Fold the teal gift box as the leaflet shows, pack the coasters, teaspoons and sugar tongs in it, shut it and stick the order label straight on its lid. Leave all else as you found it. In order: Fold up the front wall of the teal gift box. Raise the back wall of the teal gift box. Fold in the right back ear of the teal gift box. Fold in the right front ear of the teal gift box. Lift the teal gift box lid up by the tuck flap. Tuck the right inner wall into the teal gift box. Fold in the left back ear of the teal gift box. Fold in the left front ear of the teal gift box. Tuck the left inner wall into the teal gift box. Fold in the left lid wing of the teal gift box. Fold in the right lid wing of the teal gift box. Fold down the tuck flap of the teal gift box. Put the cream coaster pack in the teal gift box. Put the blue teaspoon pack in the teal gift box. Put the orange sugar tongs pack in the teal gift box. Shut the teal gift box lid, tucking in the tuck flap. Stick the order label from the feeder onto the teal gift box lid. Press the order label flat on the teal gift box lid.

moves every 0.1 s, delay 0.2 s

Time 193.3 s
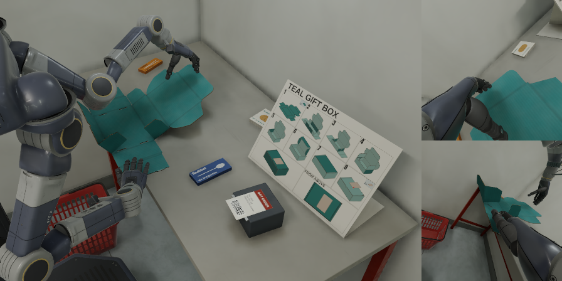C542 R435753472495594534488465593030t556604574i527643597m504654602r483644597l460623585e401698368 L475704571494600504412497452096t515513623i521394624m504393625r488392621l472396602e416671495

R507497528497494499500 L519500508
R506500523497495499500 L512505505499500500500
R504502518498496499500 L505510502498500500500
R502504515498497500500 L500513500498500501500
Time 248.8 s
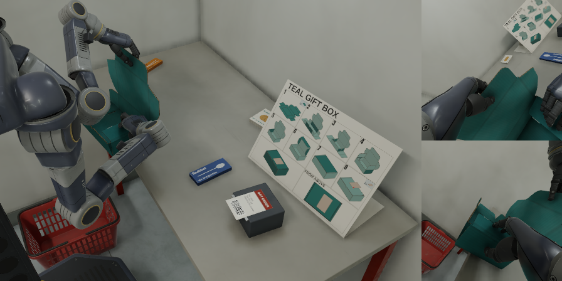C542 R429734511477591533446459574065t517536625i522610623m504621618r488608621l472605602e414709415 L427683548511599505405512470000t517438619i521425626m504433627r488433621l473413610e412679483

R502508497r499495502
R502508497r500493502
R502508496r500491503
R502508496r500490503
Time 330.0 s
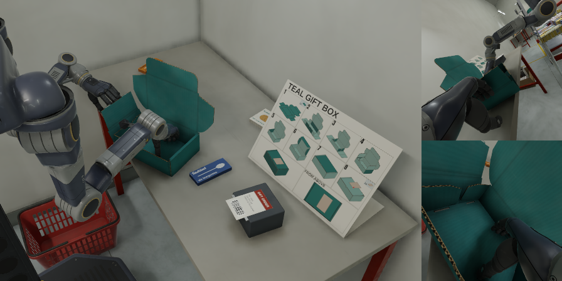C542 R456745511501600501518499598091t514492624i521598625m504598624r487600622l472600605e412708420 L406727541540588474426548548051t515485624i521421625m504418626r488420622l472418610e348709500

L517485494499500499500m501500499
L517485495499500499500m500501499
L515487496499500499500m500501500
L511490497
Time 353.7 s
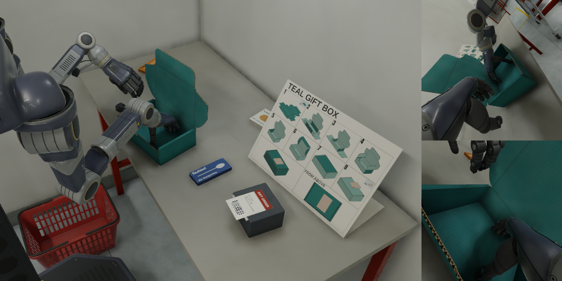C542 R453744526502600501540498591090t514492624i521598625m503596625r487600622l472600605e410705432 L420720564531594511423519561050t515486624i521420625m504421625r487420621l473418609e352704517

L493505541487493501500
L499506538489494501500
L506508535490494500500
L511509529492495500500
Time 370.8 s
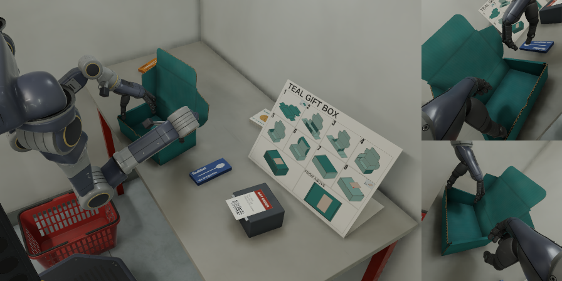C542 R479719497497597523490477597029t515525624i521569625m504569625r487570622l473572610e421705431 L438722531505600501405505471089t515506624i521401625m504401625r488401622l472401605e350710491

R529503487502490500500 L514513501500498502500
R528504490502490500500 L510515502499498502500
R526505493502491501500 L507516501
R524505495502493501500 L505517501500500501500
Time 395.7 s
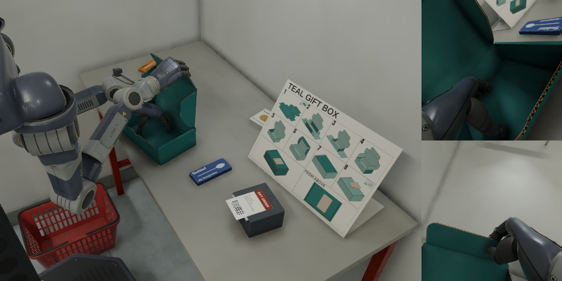C542 R471681534536557574558424531000t515539623i521551624m506551625r488553622l473559610e408707424 L446745533501600501405502467092t515507624i521402625m504399624r488401622l472401605e351710494

R498504497501497496500t503520492i500493497
R498506497500496496500t503517494i500494498m500493497r501496498l502496499
R498507497498496497500t502514495m502495497l502497499
R498509497497496496500t502512496r500497499l501498499
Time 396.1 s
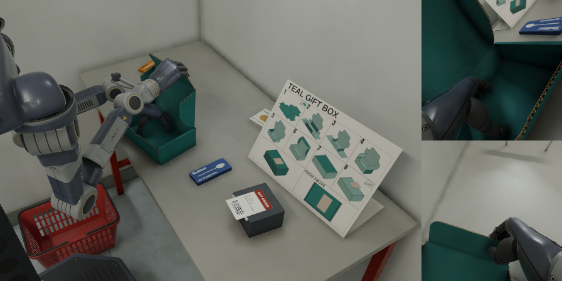C542 R469681532534554577550420534000t515539623i521553625m502551626r488553621l473557609e410708419 L446745533501600501405502467092t515507624i521402625m504399624r488401622l472401605e351710494

R498511498496496496500t501511497m501494497r500498499l501499499
R499513499495497496500t500509497i499492497
R499513500496497497500i499492497l500501500
R500512501497498498500t499507498l499502501
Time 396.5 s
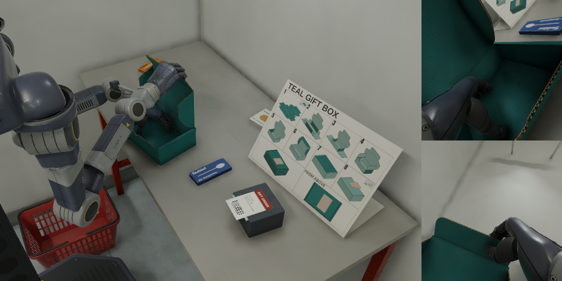C542 R468682530532554577543419539000t517541623i522555626m504553626r488553621l474556608e413709415 L446745533501600501405502467091t515507624i521402625m504399624r488401622l472401605e351710494

R502511502497500500500t499506498m501492496l498503501
Rt499505498
hold
Rt499507497i499488495m500490495
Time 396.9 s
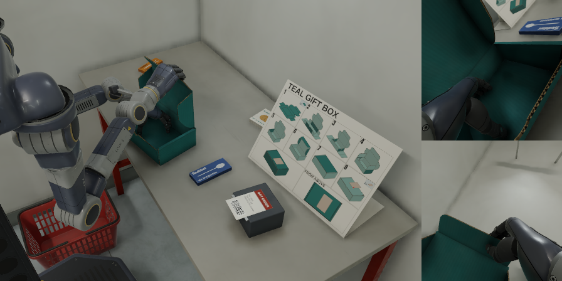C542 R467683529532554577539418541000t517543622i522556626m504553627r488553621l472559609e414709414 L446745532501600501405501467091t515507624i521402625m504398624r488401622l472401605e351710494

R502511503498500500500t500515494i498483493m501488493r501496498l500499500
R502512502499500499500t500518492i498482492m501487493
R502513502499500498500
R502513502498500498500t499517493i500482492m500486493r500497499
R503514502498500498500l500499500
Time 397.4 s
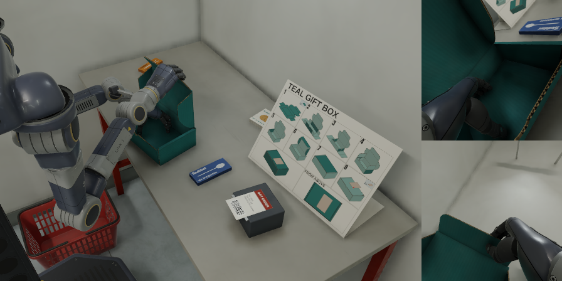C542 R467683529533553578537417540000t517543622i520556626m505553626r488553621l472558609e414709413 L446745532501600501405501467091t515507624i521402625m504398624r488401622l472401605e351710494

R502514503498500499500
R501515504498500499500m497485491
R501515504498500498500
hold
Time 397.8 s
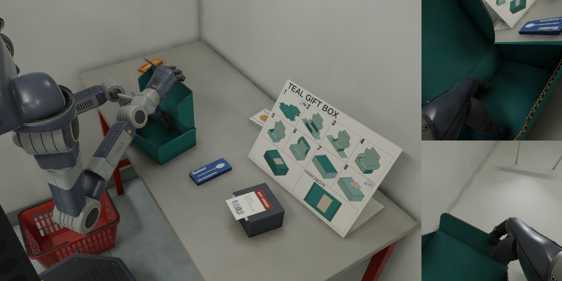C542 R467684529535551579534415540000t519543622i523556626m509553627r488552621l472557609e413710411 L446745532501600501406501467091t515506624i521401625m504398624r488401622l472401605e351710494

hold
hold
Rt497517492m500486492r501496498l500499500
hold
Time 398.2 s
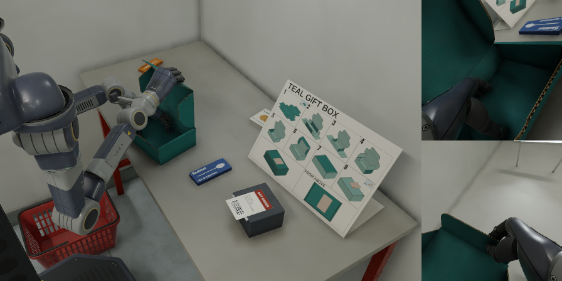C542 R466685529535550579531414540000t518543623i523555626m505553626r488552621l472557609e413710411 L446745532501600501406501467091t515506624i521401625m504398624r488401622l472401605e351710494

hold
Ri497484493m496484491r500497499
hold
Rt496516493i497487495m497486492r500498499
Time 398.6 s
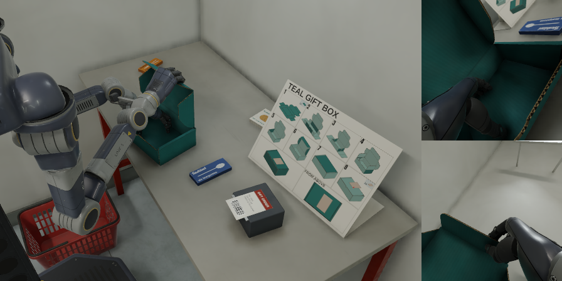C542 R467685529536550579531414540000t518542623i523555625m509553626r488552620l472556609e413710411 L446745532501600501406501467091t515507624i521401625m504398624r488401622l472401605e351710494

R502510504t496513495i496489496r500497499
R502511503497501501500t496511496i497489496m500487493
R501513502496500501500t497509496i498487494
R501514502495500501500t497509497i499487495
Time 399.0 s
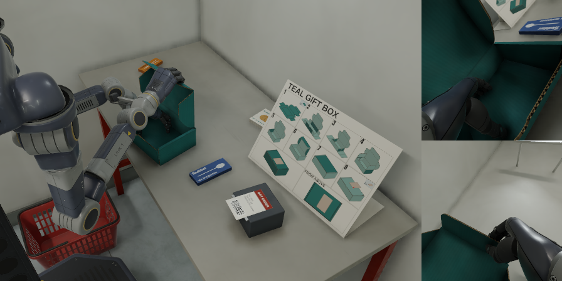C542 R466685529535550579531414540000t516542623i521555626m505553626r487552621l472556609e413710411 L446745532501600501406501467091t515506624i521401625m504398624r488401622l472401605e351710494

R501515502494500502500i499489495
R501514502494500502500i499491496
R501513501i499493497
Ri499494498m497489494
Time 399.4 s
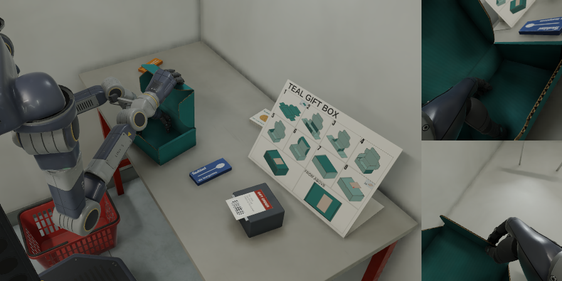C542 R466687528535553577532416544000t515538624i521552624m508552625r488551621l472556609e414710410 L446745532501600501406501467091t515507624i521401625m504398624r488401622l472401605e351710494

hold
R503512502t499513495
Rm501490495
hold
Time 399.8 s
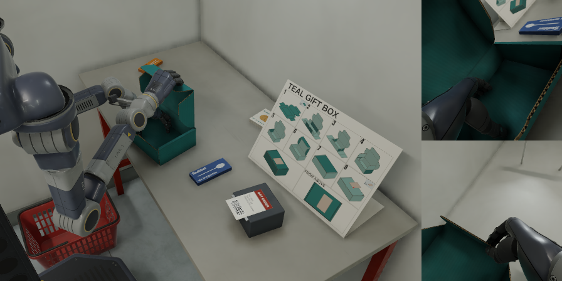C542 R465687528534554577531416544000t514538624i520552625m503553626r488551621l472556609e414710409 L446745533501600501405501467091t515506624i521401625m504398624r488401622l472401605e351710494

hold
Rt500512496m500488494r501498499
hold
Rm501490495
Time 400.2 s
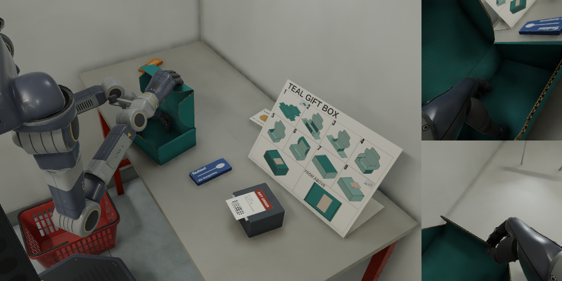C542 R465688528534554577531416545000t514538624i520552625m505553626r488551621l472556609e414710409 L446745532501600501405501467091t515506624i521401625m504398624r488401622l472401605e351710494

Rt500495500i500501500m501500500r499500500
Rt500491501i500501500
Rt498486502i500499500m499499500r500499500
R503508502497501501500t498486501
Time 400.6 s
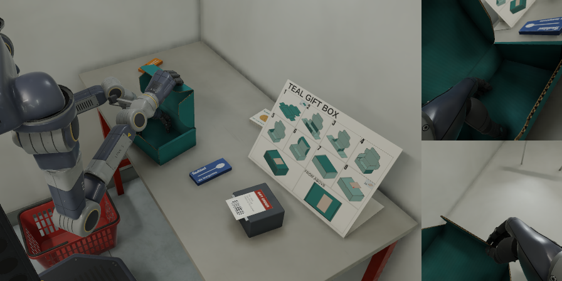C542 R465688528534554577531416545005t514534624i520554625m502555626r487553621l472556609e414710409 L446745532501600501405501467091t515506624i521401625m504398624r488401622l472401605e351710494

Rt498486501m500497499 L497514498
Rt498486500
R503507501t498486500i500499500
Rt498487499
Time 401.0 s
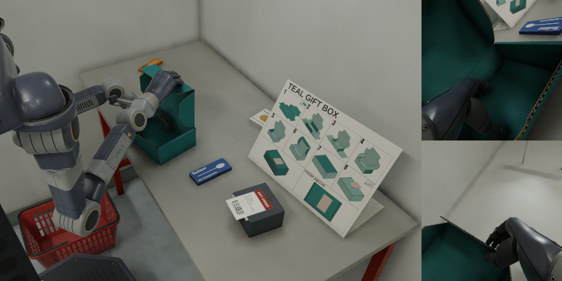C542 R465689528535555576531417546020t512519626i520554625m502555627r488553621l472556609e414710409 L446745533501600501405501467091t515507624i521401625m504399624r488401622l472401605e351710494

Rt498489498m501498499
hold
Ri500499500r500499499
Rt500500499
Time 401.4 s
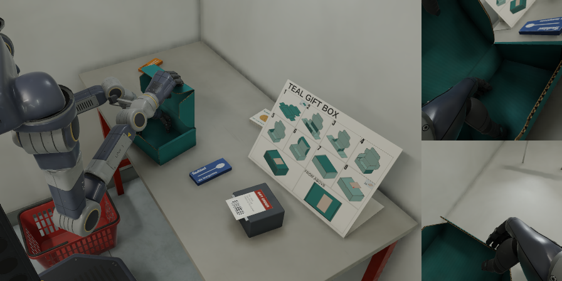C542 R465689528535555576531417546036t509503624i520554626m502555627r488553621l472556609e414710409 L446745533501600501405501467092t515507624i521401625m504399624r488401622l472401605e351710494

Ri500499500
Rt500501500
R503509501
R503512502
R503513502
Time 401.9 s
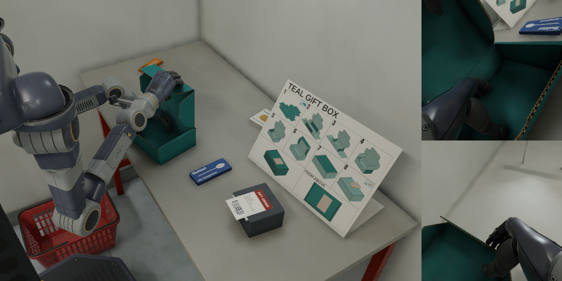C542 R465689528535555576531417546037t509504624i521554626m502556627r487554621l472556609e414710409 L446745533501600501405501467092t515507624i521401625m504399624r488401622l472401605e351710494

R503513502i500499500m501497499
R503512502i500501500
Ri500501500
Rm501495498
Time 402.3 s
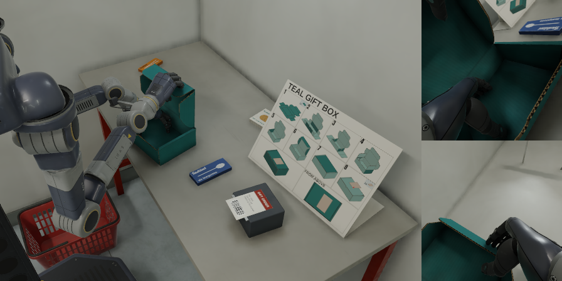C542 R466691528535555576531417546037t509504624i520554626m502557627r487555622l472556609e414710409 L446745532501600501405501467092t515507624i521401625m504399624r488401622l472401605e351710494

hold
hold
R502507502i500499500r501497499
R502506503
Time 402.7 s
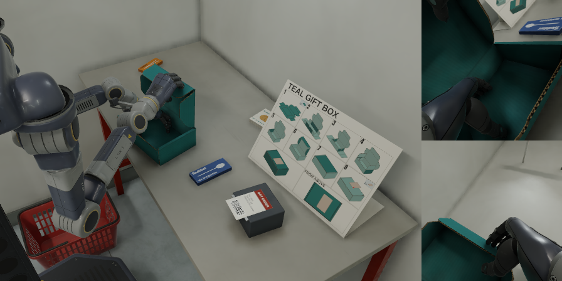C542 R466691528535555576531417546038t509504624i521555626m503558627r487555622l472556609e414710409 L446745532501600501405502467092t515507624i521401625m504399624r488401622l472401605e351710494

R503502502498501503500m500494498
R503498502498501504500m500495498r500498500
R503495502498501505500r500499500
R503493502497501506500
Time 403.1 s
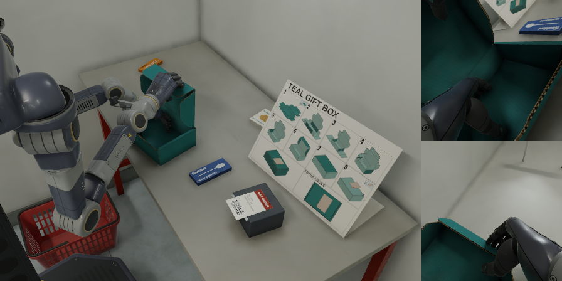C542 R466689529534556576533418546036t509504624i520554626m503556627r488553621l472556609e414710410 L446745533501600501406502467092t515507624i521402625m504399624r488401622l472401605e351710494

R504490503497502508500
R504488504497502509500
R506488505497503509500m500500501r500498499
R508487506496503510500m500500501
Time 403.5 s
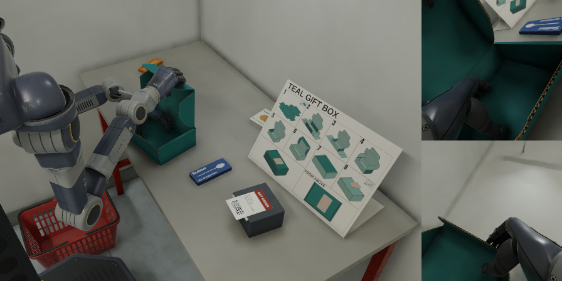C542 R467685529529562573543424548035t509504624i521554626m503553626r488553621l472556609e414709416 L446745533501600501405502467092t515507624i521402625m504399624r488401622l472401605e351710494

R508485506495503510500m499500500
R506483504495502509500m500500499
R502480500495501508500m500500499
R499478495494500507500e499490529
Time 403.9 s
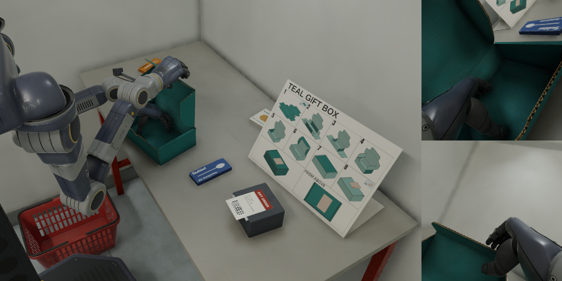C542 R470678531521571567556435551035t509504624i521554626m502553626r488551620l472556609e415707428 L446745533501600501405502467092t515507624i521402625m504399624r488401622l472401605e351710494

R494476488493500507500
R490478482493500507500
R488483477493500507500
R488489474493499507500
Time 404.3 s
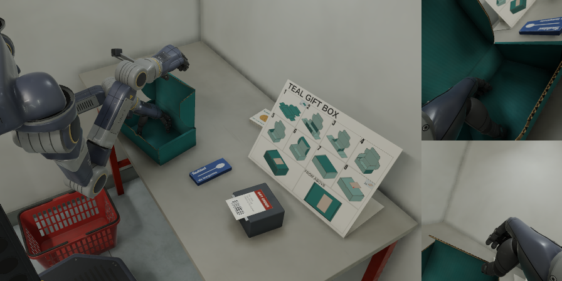C542 R467668525513579559563447557035t509504624i521554626m503553625r488551620l472556609e414703438 L446745533501600501405502467092t515507624i521402625m504399624r488401622l472401605e351710494

R489495473493499506500
R491499475494499506500
R494500483496500504500
R498500491497500502500
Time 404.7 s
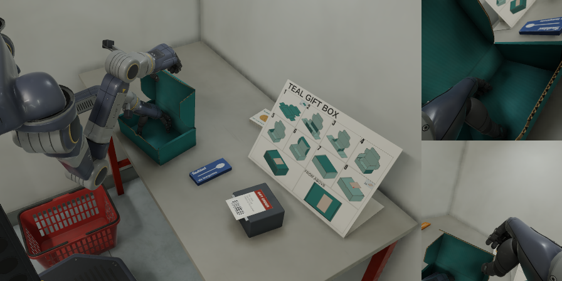C542 R462667514506585553566457562035t509504624i521554626m503553625r488551620l472556609e415701441 L446745533501600501405502467092t515507624i521402625m504399624r488401622l472401605e351710494

R499501497
hold
hold
hold
hold
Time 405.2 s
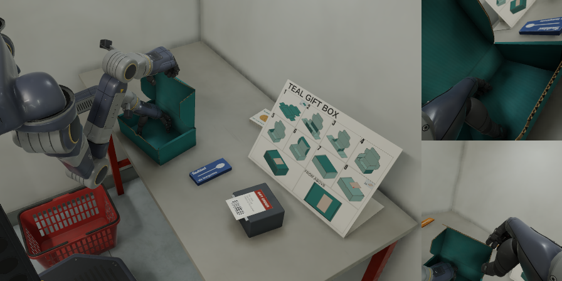C542 R461667512505586551567460563035t509504624i521554626m503553625r488551620l472556609e415701442 L446745533501600501405502467092t515507624i521402625m504399624r488401622l472401605e351710494

hold
R500500501
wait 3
R501501500t506513501i500521500m501522500r500522501l500521501 L496512498
R501501499t506504501i501534500m500528500r500529502l500528501 L496510498
R501501497499500500500t505494500i500531499m501531500r500534501l500533498 L497504497
R500502495498499499500t502481499i500531498m501528500r500533500l500524495 L497497497
R501502491497499499500t500476496i500527495m501527499r500531497l500522491 L497488497
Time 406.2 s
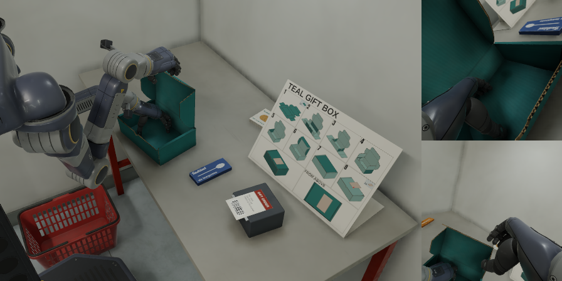C542 R462667512505586550567460563052t514510625i521578627m503576626r488574622l472579611e415701442 L446745533501600501405501467091t515506624i521402625m504398624r488401622l472401605e351710494

R502503487496499499500t500479494i500523493m501523496r500519497l501516492 L498480498
R503503484495498499500m500517495r500515495 L498476498t500501500i500499500
R499499499500500500500l501506496 L499500499
Rm500504498l500504497
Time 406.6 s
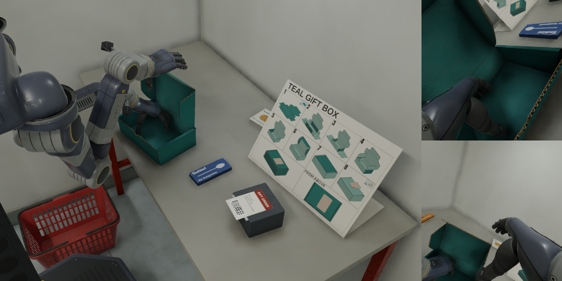C542 R463668508505589546565462566096t515484620i521610621m504608624r488608620l472606601e416701442 L445739532500600500405500468088t515505625i521401625m504401625r488401622l472401605e352710495

Rl499504497
Rl499503498 L500499500
hold
hold
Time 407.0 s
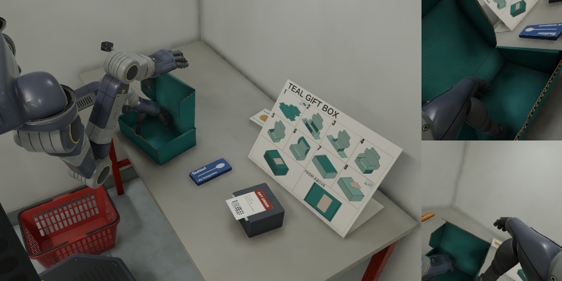C542 R463668509505588547565462565096t515480619i521613619m504614621r488615617l472609599e416701442 L445740532500600500405500468090t515506624i521400625m504401625r488400622l472401605e352710494

R500500498 L500499499
R500500498 L499497499
R501501496499500500500 L499492498
R501502493498499499500 L498487498
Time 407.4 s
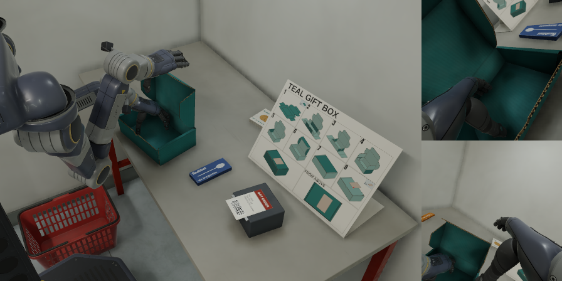C542 R463668508505588547565462565096t515480619i521613619m504614621r488615617l472612597e416701442 L445740532500600500405500468090t515506624i521400625m504401625r488400622l472401605e352710494

R502502490497499499500 L498482499
R503504487496499499500 L497477499500501499500
R505505484495498498500 L495474498500501498500
R505506480494497498500 L491474497501501498500
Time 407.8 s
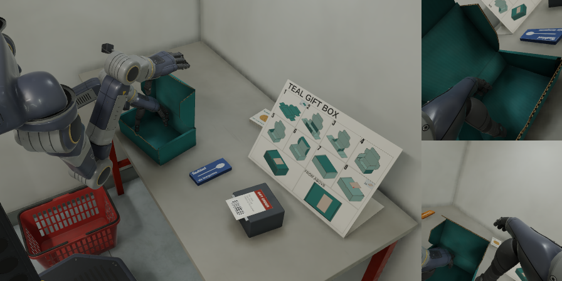C542 R464669505506590544564463567096t515480619i521613619m504614621r488615617l472612597e417701442 L444734532501600500405501468090t515506624i521400625m504401625r488400622l472401605e353710496

R505506479493497498500 L485477497501501498500
R507507479493498498500 L479481496501500498500
R506507479493498498500 L473485496501499497500
R506507478493498498500 L467489498501498497500
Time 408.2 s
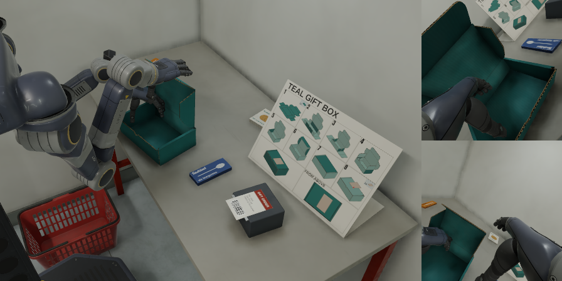C542 R467672496507594534560469574096t515480619i521613619m504614621r488615617l472612597e420701441 L438722530505600502405505469090t515506624i521400625m504401625r488400622l472401605e351710493

R506508479493498499500 L464492504500495498500
R505509480494498499500 L462493513500491499500
R505511483495499499500 L462494521500487500500
R505514485495500499500 L462494526500484500500
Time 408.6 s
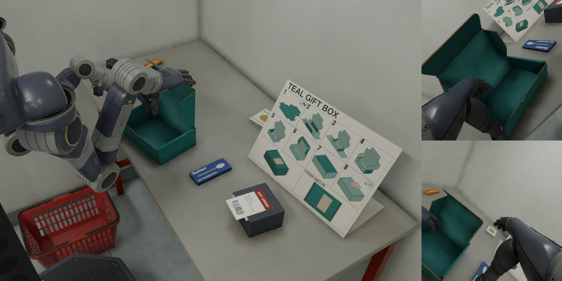C542 R469676488508596526557474578096t515480619i521613619m504614621r488615617l472612597e422702439 L425718532508600503407509463090t515506624i521400625m504401625r488400622l472401605e346710480

R504516486496501500500 L465495528500483500500
R504517486497502500500 L469497528500483501500
R504519487497502500500 L476498526500482501500
R504520489497502501500 L482499524500481501500
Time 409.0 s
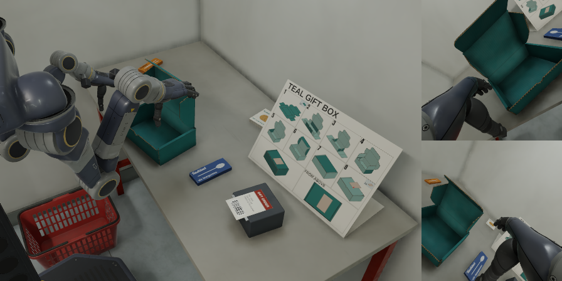C542 R472682481509598519557479579096t515480619i521613619m504614621r488615617l472612597e421705432 L409716543508600505419509443090t515506624i521400625m504401625r488400622l472401605e346709476

R504519489497502501500 L487500523499481501500
R504517488497502500500 L490499522499482500500
R504516489497502500500 L490499521499482500500
R503515490498502501500 L490500520499482501500
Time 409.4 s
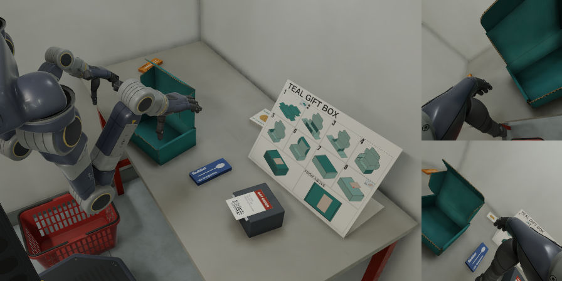C542 R474691476509599515560483578096t515480619i521613619m504614621r488615617l472612597e419708423 L402716554505600505438507422090t515506624i521400625m504401625r488400622l472401605e347710479

R501512492 L491501521499482501500
R501509494499501500500 L492500522499481501500
R500505496 L491500522499481501500
R500503498 L490500522499482500500
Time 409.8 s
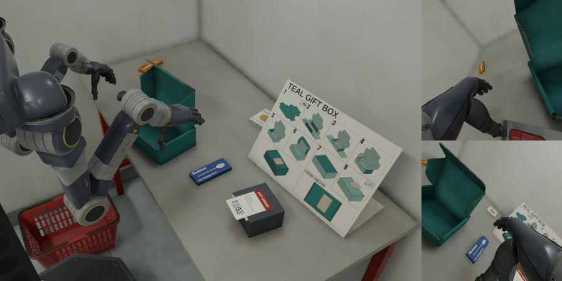C542 R475697472508599512562486577096t515480619i521613619m504614621r488615617l472612597e417709416 L398716564503600504462505408090t515506624i521400625m504401625r488400622l472401605e349710487

L490500522499481500500
L491500521499481501500
L491500522499482501500
L490500523499482501500
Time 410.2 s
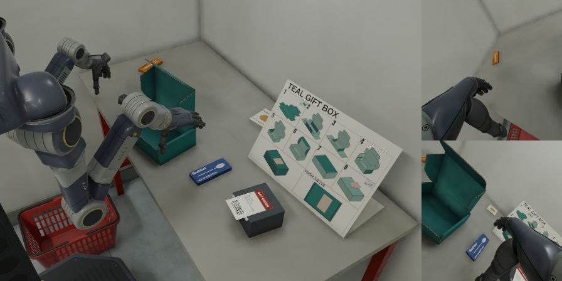C542 R475698472508599511562486577096t515480619i521613619m504614621r488615617l472612597e417710415 L393716575501600503493503400090t515506624i521400625m504401625r488400622l472401605e352710496

L490500523499481500500e505496525
L491500522499481500500
L492501524499481501500
L494502526500481501500
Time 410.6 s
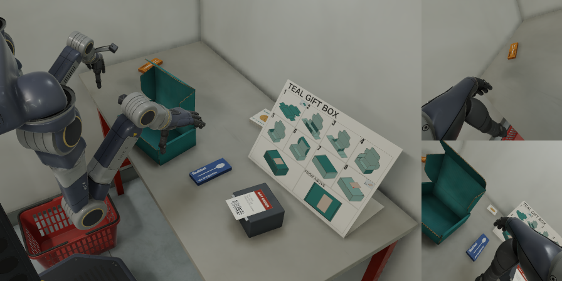C542 R475698472508599511562486577096t515480619i521613619m504614621r488615617l472612597e417710415 L389717584501600501518501402090t515506624i521400625m504401625r488400622l472401605e354708506

L495503529500482500500
L496504531500482500500
L496504532500481500500
L496505532501481500500
